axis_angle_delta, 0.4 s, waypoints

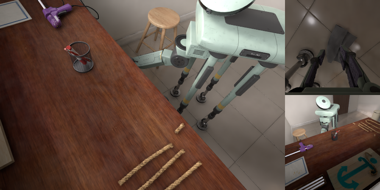R 286 240 175, 0 0 -100, 100 -5 0, 43. Camera 409 791 1312, 0 -54 -84, -98 -16 10

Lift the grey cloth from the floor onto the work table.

position: 4.8 -3.8 -3.9; rotation: -0.02 -0.01 -1.00 22.9; gripper: 4.6
